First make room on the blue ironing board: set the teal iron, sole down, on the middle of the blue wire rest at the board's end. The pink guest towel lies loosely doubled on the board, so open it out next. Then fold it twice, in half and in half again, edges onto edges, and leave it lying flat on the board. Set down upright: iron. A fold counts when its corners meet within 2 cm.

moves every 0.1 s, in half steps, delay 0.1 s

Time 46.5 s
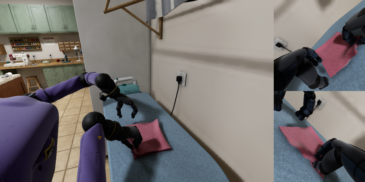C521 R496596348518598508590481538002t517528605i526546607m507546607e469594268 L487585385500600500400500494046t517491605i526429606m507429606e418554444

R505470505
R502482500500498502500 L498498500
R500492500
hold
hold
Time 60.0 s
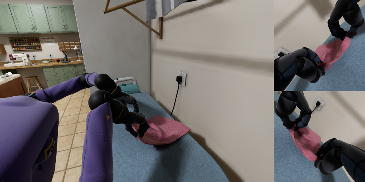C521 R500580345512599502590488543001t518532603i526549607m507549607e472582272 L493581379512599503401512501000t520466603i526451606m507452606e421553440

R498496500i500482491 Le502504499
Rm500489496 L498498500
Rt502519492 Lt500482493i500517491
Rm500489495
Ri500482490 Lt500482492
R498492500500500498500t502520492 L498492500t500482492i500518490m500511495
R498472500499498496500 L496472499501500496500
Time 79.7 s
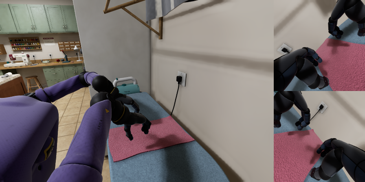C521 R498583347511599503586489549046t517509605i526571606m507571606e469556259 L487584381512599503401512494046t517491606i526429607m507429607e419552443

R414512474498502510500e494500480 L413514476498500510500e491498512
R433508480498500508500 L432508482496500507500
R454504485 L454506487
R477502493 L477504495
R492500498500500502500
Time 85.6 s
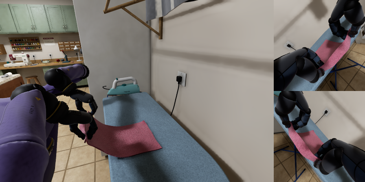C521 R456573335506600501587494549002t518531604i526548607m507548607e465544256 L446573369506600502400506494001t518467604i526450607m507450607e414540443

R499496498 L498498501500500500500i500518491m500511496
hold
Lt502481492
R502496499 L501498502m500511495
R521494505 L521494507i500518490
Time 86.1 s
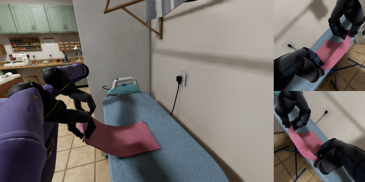C521 R455572335506600501587495549002t518531604i526548607m507548607e464543256 L445572368505600502400506494000t518467604i526451607m507451607e414539442

R544492512500500498500 L542492514t502480491
R570488518 L567490520500500498500
R587488522502500499500 L586490526
R597498526502498499500e509524504 L596500528e507522506
R598512527e511526507 L596514528m500511495
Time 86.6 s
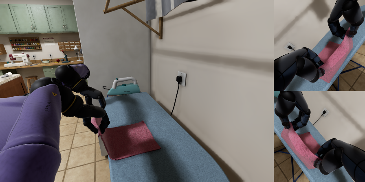C521 R469570339506600502587494549002t518531604i526548607m507548607e466547256 L459570372506600502400506494000t518467604i526451607m507451607e415543443

R595528524e513532515 L590528527
R587542522e514536518 L584540526499498498500
R572544519e512534517 L571542522i500518490
R557542513e510532510 L555544519
R545540510e508528510 L544542514
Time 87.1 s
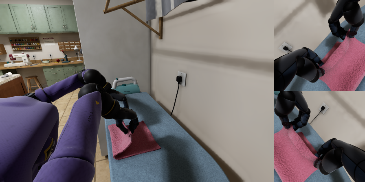C521 R493578346506600502587494550002t518531604i526548607m507548607e469554260 L483579379506600501400506493000t518467604i526451607m507451607e418550443

R539544511500500500500e507528512 L540544513500500500500
R539546511 L538546513
R537544509500500500500 L534546512
R531540507 L530540511502500500500
R523530505 L524532510
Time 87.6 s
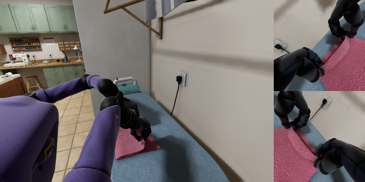C521 R504590349505600502587494550001t518531604i526548607m507548607e471561262 L494591382506600501400506493000t518467604i526451607m507451607e421558442

R512516503 L513518505500500500500
hold
hold
hold
R502498500t501520492 L501500502
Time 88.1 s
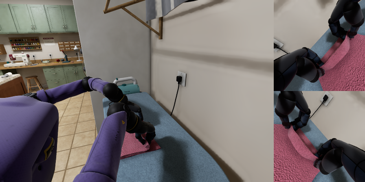C521 R507595350506600502587494550001t518531604i526548607m507548607e471564264 L497595383505600501400505493000t518467604i526451607m507451607e422560441

R506498501t500514495i500489494m500494497 L505500503t501487495i500511494m500506497
R504498501t499501500i500501498m500504499 L503498503t500501500i500499498m500497499
R504498501t499492501i500510499m500510499 L501496502t499510501i500491499m500491499
R514498503t499490501i500511499m500511499 L511496505t499513501i500490499m500490499
R525498508t499489501i500510500m500509500 L525498508t499513502i500491500m500491500
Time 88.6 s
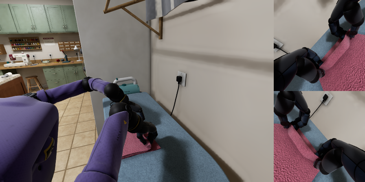C521 R509595351506600502587494550010t518528605i526554606m507554606e471564264 L499596384505600502400505493009t517471605i526446606m507446606e423561440

R531498509t499495500i500504500m500504500 L533498508t500506501i500496500m500496500
R533498510t500498500 L535498508t500501500
R535496510500500500500i500499500m500499500 L535496510t500499500i500501500m500501500
R536494512 L537494510
R537492510t500501500 L536492512
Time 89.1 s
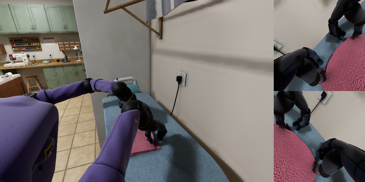C521 R519595354505600502587495550023t517521605i526560606m507560606e472565269 L508595387505600502400505493023t517479606i526441606m507441606e425562437

R533484510e502490529 L533486510e512494476
R525466508 L525466506e510480474
R515452506 L516452504e508480475
R507452504 L508450502
R504462501 L504462501
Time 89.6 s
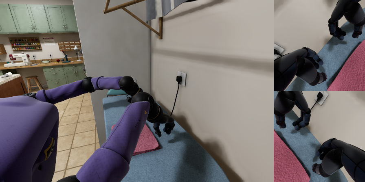C521 R526587356505600502587495550022t517522605i526559606m507559606e472561276 L516588389505600502400505493022t517479606i526441606m507441606e428558431

R500478500 L500478502
hold
hold
hold
R491496494500492500500t500493500i500507500m500507500 L482494488500508500500t500506500i500494500m500494500
R486494489500482500500t500487500i500513500m500513500 L467494476500518502500t500513500i500487500m500487500
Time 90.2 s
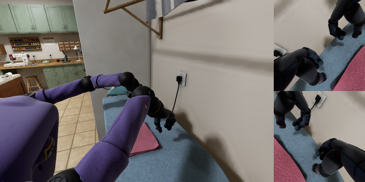C521 R527584356505600502587495550022t517522605i526559606m507559606e471559277 L516584389505600502400505493022t517479606i526441606m507441606e428556429

R479494485502474500500 L452492466500526502500t500512500
R475494482502470500500i500507500m500507500 L440492457500532502500
R474494480500466500500 L435490454500536502500e489500522
R474492480500466500500 L435490454499536504500
R474492480502466500500 L435490454499536504500
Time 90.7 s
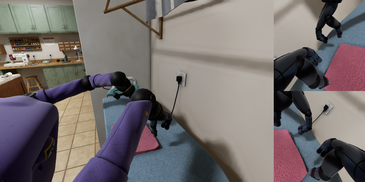C521 R522583352505600503572494569047t517509605i526572606m507572606e471561269 L504583380504600501402504518047t517491606i526428606m507428606e425556436

R474492480502466500500 L435492454499538504500
R474494480502466500500 L437490453501536504500
R475494482502464500500 L439492453501536502500
R478496487502464500500 L450494451500538502500
R483500494502466500500 L466498453500536502500e512506482
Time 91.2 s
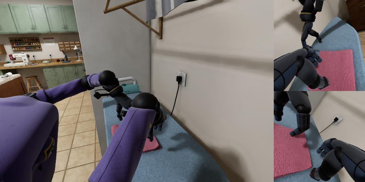C521 R516582347503600506545493589047t517509605i526572606m507572606e471565262 L487581367501600500414501551048t517491606i526428606m507428606e424557438

R490502500502466500500 L485502451500536502500e516508473
R494504507502464500500 L497506450500536500500e523514462
R497506512502464500500 L503508449498536500500e527518455
R497508512502464499500 L505508450498536500500e525518452
R496506509502466499500 L505506452500536500500
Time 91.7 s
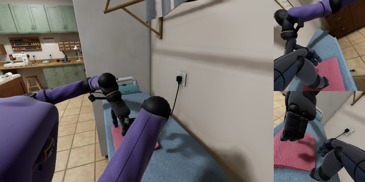C521 R514583347501600509514491599047t517509605i526572606m507572606e472568266 L483583353500600500436500577048t517491606i526428606m507428606e428560431

R496504509502468500500 L504506456500532500500
R498504508502474500500 L504506464500526500500
R497502505500484498500 L503504478500518500500
R497498503500492498500 L498498489
hold
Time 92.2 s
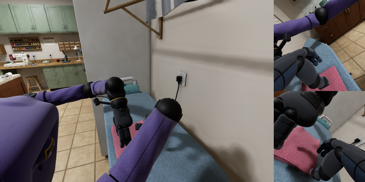C521 R513585350499599510488490599047t517509605i526572606m507572606e472569273 L485585343500600500459500591048t517491606i526428606m507428606e433563419

hold
hold
R496498499
R496502499 L498502500
R498526500 L500528500506500501500
R498552500 L500554498513500505500
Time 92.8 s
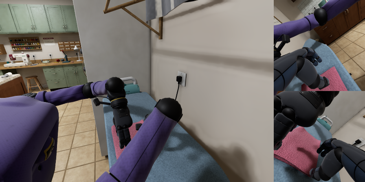C521 R513585350499599511486489598047t517509605i526572606m507572606e472569274 L485585342500600500460500591048t517491606i526428606m507428606e433563419

R498560500498502501500 L500560498513500505500
R498548500 L500550498511500505500
R496528501 L498530501
R496514501 L498516502
R496506501 L498508501
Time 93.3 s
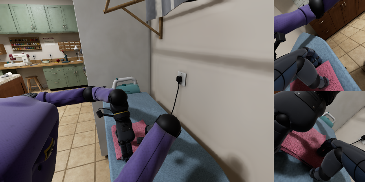C521 R514599350498600510487490599047t517509605i526572606m507572606e472577272 L486599342496599510460489591048t517491606i526428606m507428606e434568416

R498506501 L498506501
R498506501 L498508501
R498508501t500500501 L497510503
L497510503502500500500
hold
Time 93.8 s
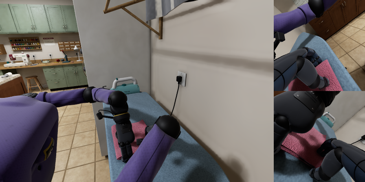C521 R514599350499599510487490599047t517509605i526571606m507571606e472577272 L486600342496600509460490591048t517492606i526428606m507428606e434569416

R498510501i500501501m500501501 Lm500500501
Rt499500500
Li500500501
Lt500499500
Rt499504500i500495500m500495500 Lt500495500i500505501m500505501
R497510503 L497510505i500505500m500505500
R497510505t500505500i500495500m500495500 L494510509500500502500
R496510507i500495500m500495500 L493510511t500495500i500505500m500505500
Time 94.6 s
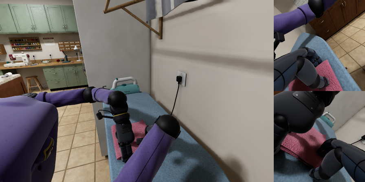C521 R514599350499599510487490599045t517508606i526569607m507569607e472577272 L486600342497600509460491591045t517491606i526430607m507430607e434569416

R496510507500500500500i500494500m500494500 L493510511500500500500i500505500m500505500
R496510507t500505500i500495500m500495500 L493508511t500496500i500505500m500505500
R496510507502500500500t500505500i500494500m500494500 L493508511t500496500i500505500m500505500
R496510507i500494500m500494500 L495508511t501496500i500505500m500505500
R496510507t500506500i500494500m500494500 L495508511t501496500i500505500m500505500
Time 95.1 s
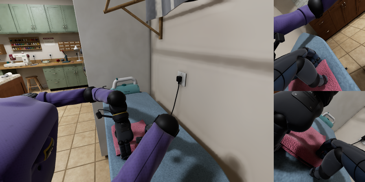C521 R513599352499599511487489599037t517510606i526562607m507562607e472577273 L485600344498600508460492591033t516484605i526436607m507436607e433570419

R496512507i500494500m500494500 L495508511i500505500m500505500
R496512507502500500500i500494500m500494500 L494508509t500497501i500506500m500506500
R497512505t500507500i500494500m500494500 L494508509i500506500m500506500
R497512505i500494500m500494500 L494508509t501497500i500504499m500506499
R496512507500498502500i500494499m500494499 L496510509t501496500i500500499m500507499
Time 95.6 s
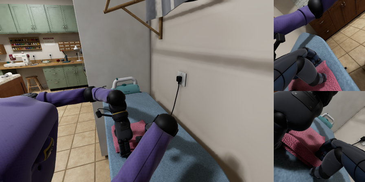C521 R513599354499599513487487598030t517511606i526556607m507556607e472578274 L484600345497600508460491591023t516480606i526441607m507441607e433570421

R496512507t500504499i500499499m500494499 L496510509t501501500m500507499
R496514507500500500500m500494499 L494508509
R496514507i500502500m500495500 L494508509
L494508507
R497512503500500502500t500505500
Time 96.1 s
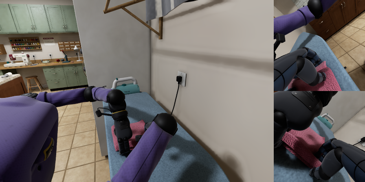C521 R513599356499599514487486598026t517509606i526551606m507551606e472578275 L484600347497600508460491591019t516477605i526442607m507442607e432570422

Lm500504500
Rm500498501 Lt501495499i500507497m500504498
Rt500515499i500496499m500498500 Lt502486496i500513495m500508497
Rt501524496i500490495m500495498 Lt503479493i500518492m500510496
Rt502532493i500485493m500492497 Li500516493
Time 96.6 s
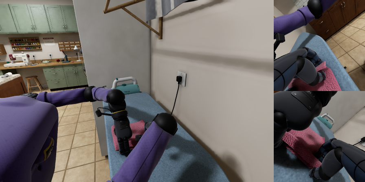C521 R513599356498599514487486598025t517509606i526550606m507550606e472578276 L483600347497600508460491591015t516475604i526444606m507444606e432570423

Rt502528492i500485493m500492497 Lm500507498
Rt502523493 Li500514494
Rt502523493i500486495m500493499 Lt503483495m500507498
Ri500486494 Lt503482494i500515493m500508497
R502508492t502524492i500485494m500492498
R504508493t502526492i500485493m500491498 L499504496i500515493
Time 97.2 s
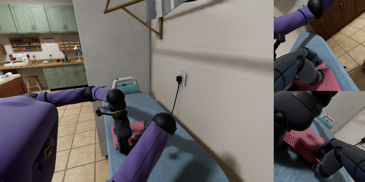C521 R512599357498599514487486598009t517520605i526545605m507545605e472578276 L483600348497600508460491591009t515472603i526447606m507447606e432570423

Ri500485493
Rt502527491i500485492m500491497 Lt504481494m500508497
Rt502529491i500484492m500491497 Li500515493
hold
Rm500491497 Li500515493m500508497
Rt503530490i500483491m500490496 Lt505481493
L497506497
Ri500483491m500490496
Rm500490496
R501502496497500497500t502531490 L496494501498502501500
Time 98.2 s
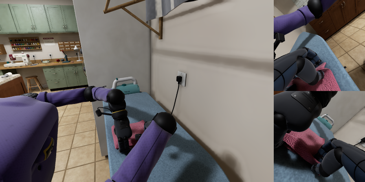C521 R512598357498599514487485598008t517519606i526542606m507542606e472578276 L483600348497600508460491591007t514471603i526448606m507448606e432570423

R500490502495500495500t502532489i500483490m500490495 L495478505494502499500
R496476509496500493500i500482490m500489495 L493462511492500498500t505481493i500516493
R493460515496500491500 L490450516490500498500m500509497
R493458515496500491500 L489452514491500496500t505480493
R493468511497500493500t502534489 L491462512493500496500
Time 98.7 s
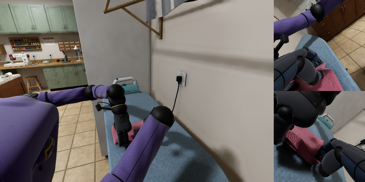C521 R512594359503599511486489598008t517518607i526541606m507541606e472575278 L483594350498600503460496592007t514471604i526448606m507448606e431569426

R497482505 L494476507i500517492m500510496
R500492502499500498500 Lt505479493
Rt502535488 Lt505479492
hold
Li500518491m500511496
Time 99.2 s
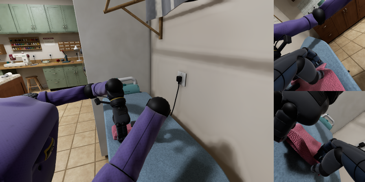C521 R511590360505599510486491599008t517518607i526541607m507541607e472572279 L483589352500600500460500591007t513470604i526448607m507448607e430567428

R496488509500500502500 L492490508
R492478527499500504500 L486480524
R488476544499500506500 L482478541498502500500e484494533
R484482552499500506500 L480486551
R484494552499500506500 L480498551
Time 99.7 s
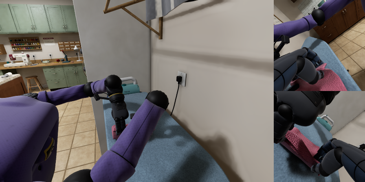C521 R509586367501600509486491599008t517518607i526541607m507541607e472569285 L480586358500600500460500592007t513471604i526449607m507449607e428566432

R485506546 L482510543
R487518540 L485520538
R488526534500500500500 L486526534
R489526530 L487526528t506478492
R490522524e493504523 L488524524
